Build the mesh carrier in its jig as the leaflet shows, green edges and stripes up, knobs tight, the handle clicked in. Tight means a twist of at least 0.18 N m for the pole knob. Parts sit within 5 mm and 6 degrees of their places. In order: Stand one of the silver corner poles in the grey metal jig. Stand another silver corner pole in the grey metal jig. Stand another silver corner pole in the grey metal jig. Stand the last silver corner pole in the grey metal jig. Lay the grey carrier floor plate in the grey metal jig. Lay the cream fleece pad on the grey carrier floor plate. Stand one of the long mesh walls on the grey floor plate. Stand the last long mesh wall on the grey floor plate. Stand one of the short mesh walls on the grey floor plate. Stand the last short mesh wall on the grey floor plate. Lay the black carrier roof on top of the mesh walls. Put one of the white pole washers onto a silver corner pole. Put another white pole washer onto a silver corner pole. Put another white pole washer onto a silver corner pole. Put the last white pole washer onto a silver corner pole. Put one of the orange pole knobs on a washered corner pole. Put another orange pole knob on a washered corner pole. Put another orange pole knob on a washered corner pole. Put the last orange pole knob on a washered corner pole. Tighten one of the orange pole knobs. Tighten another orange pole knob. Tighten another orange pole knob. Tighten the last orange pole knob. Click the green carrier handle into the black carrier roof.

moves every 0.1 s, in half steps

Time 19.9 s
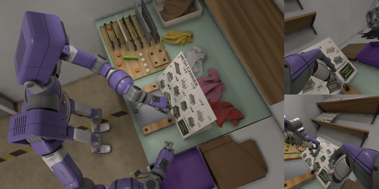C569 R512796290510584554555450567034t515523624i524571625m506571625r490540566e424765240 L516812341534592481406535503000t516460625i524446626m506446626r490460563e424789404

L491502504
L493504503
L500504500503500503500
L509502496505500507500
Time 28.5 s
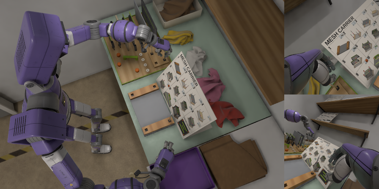C569 R512796290510584554555450567034t515523624i524571625m506571625r490540566e424765240 L515804428502600498400502499009t516463622i523439624m506439624r490460565e419767447

L523498579503498503500t499508503i501497501m500497502r500500501
L517500554
L510500528501498502500
hold
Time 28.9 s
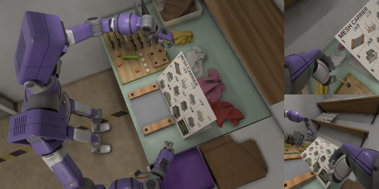C569 R512796290510584554555450567034t515523624i524571625m506571625r490540566e424765240 L519804441500600499400500498018t515470624i524437625m506436625r490460566e422764447

hold
hold
L499518498
L497536499
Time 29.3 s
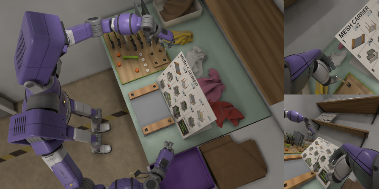C569 R512796290510584554554450567034t515523624i524571625m506571625r490540566e424765240 L519805441500600500400500498020t515470624i524436625m506436625r490460566e422764447

L497550499
L498552501501500497500
L497548499
L497534499t500496500i500502500m500503500
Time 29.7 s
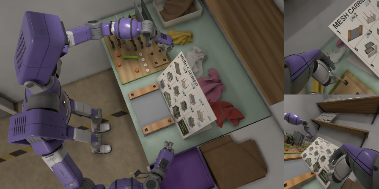C569 R512796290510584554555450567034t515523624i524571625m506571625r490540566e424765240 L519816441500600500400500498020t515470624i524436625m506436625r490460566e420768445

L497520499t500494500i500504500m500505500
L500508500i500504500m500505500
Lt500495500i500505500m500505500
Lt500495500i500505500m500505500
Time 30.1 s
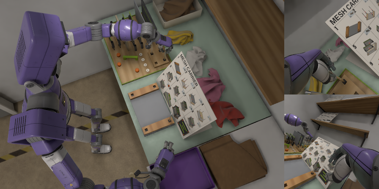C569 R512796290510584554554450567034t515523624i524571625m506571625r490540566e424765240 L519819440501600500400501498009t515465625i524440625m506441626r490460566e420769444

Lt500495500i500505500m500505500
L500496500t500495500i500505500m500506500
L500474500t500500499i500505500m500501499
L498452494t500496499i499501500m500502499
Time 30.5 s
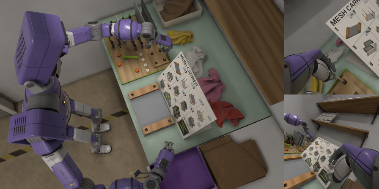C569 R512796290510584554555450567034t515523624i524571625m506571625r490540566e424765240 L519816440501600500400501498002t515462625i524446626m506444627r490460566e420768445

L481450476498500496500t500494498m500503498r500500499e482488523
L460458454498500494500r500500498
L441474438497500493500t500496499
L432486427494500492500r500500498
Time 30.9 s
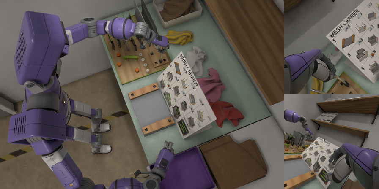C569 R512796290510584554554450567034t515523624i524571625m506571625r490540566e424765240 L511807432505600499400505498000t516460624i523446625m507444626r490460564e412768450

L424494420493502490500
L428496418493502490500
L439500409494500492500
L453502401494500492500
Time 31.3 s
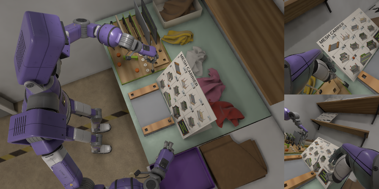C569 R512796290510584554554450567034t515523624i524571625m506571625r490540566e424765240 L497806413513599495401513498001t516461625i523446625m507444626r490460563e401772451

L466504391494500492500
L474502389494500492500
L478502388497500493500
L479502391497500493500
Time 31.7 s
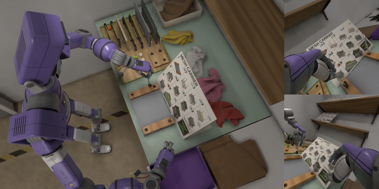C569 R512796290510584554554450567034t515523624i524571625m506571625r490540566e424765240 L490806389519598492402519497001t516460625i523446625m507444626r490460563e401783440

L480500393497502493500
L479500387496502491500e512540427
L481502391494500492500e511536424
L482502388494500492500e508534418
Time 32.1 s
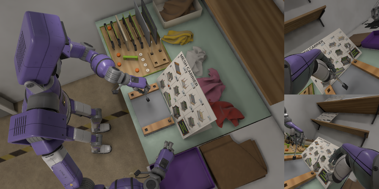C569 R512796290510584554555450567034t515523624i524571625m506571625r490540566e424765240 L486806365526596489403525497000t516460625i523446625m507444626r490460563e403792423

L484504392497500493500e506528417
L481504391497500493500e503522416
L480504389496500491500e500518415
L483506394496502491500t498497499r500500499e498514420
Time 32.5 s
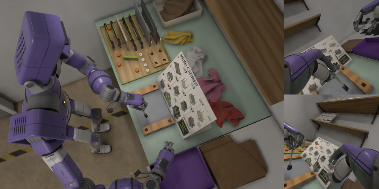C569 R512796290510584554555450567034t515523624i524571625m506571625r490540566e424765240 L483807341531594486405531496000t516460625i523446625m507444626r490460563e404798405

L485504410497502493500e497508434
L489504433498500494500e497502449
L494512461e495502474
L497522484497500499500e495502493
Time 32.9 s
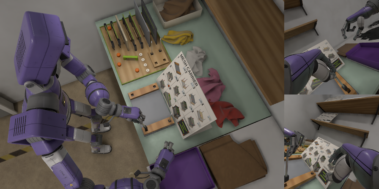C569 R512796290510584554554450567034t515523624i524571625m506571625r490540566e424765240 L480809326535592485406535496000t515460625i523446625m507444626r490460562e403799394

L500516496
L502508499
hold
hold
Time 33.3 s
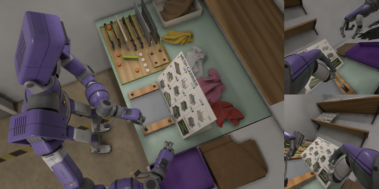C569 R512796290510584554554450567034t515523624i524571625m506571625r490540566e424765240 L481811325535592484406535495000t515460625i523446625m507444626r490460562e403799394

L501500502
hold
L500500500500502500500
L504500500500508500500
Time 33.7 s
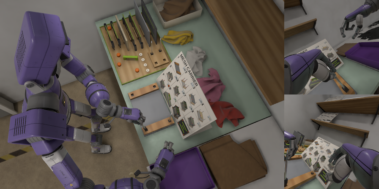C569 R512796290510584554555450567034t515523624i524571625m506571625r490540566e424765240 L481811325535592484406535496000t515460625i523446625m507444626r490460562e403799394

L512500502500512500500
L514498503500514500500
L511500500500512500500
L506502499500508500500
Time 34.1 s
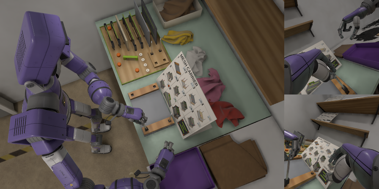C569 R512796290510584554555450567034t515523624i524571625m506571625r490540566e424765240 L483811325534592481406535505000t515460625i523446625m507444626r490460562e406798398

L503504501
L498506501
L496506502
L493504503
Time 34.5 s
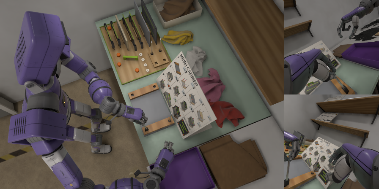C569 R512796290510584554555450567034t515523624i524571625m506571625r490540566e424765240 L483812326533592480407535506000t515460625i523446625m507444626r490460562e406798399

L491502504
L490502502
L493502503
L498504501501500502500
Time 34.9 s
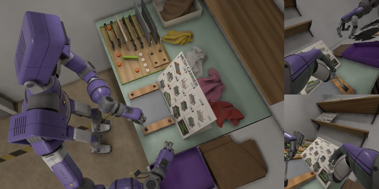C569 R512796290510584554554450567034t515523624i524571625m506571625r490540566e424765240 L481813326533592480407535506000t515460625i523446625m507444626r490460562e404798400

L507504497502500506500
L518502492507500510500
L526502489509500516500
L528504488508500518500
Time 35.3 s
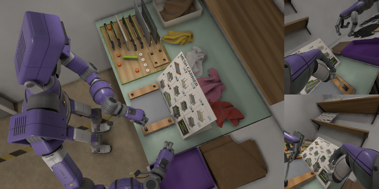C569 R512796290510584554554450567034t515523624i524571625m506571625r490540566e424765240 L484814325526595484404528507001t515461625i523446625m507444626r490460562e409797396

L523506488507500517500
L516512491505500511500
L509518496502500506500
L504512498501500502500
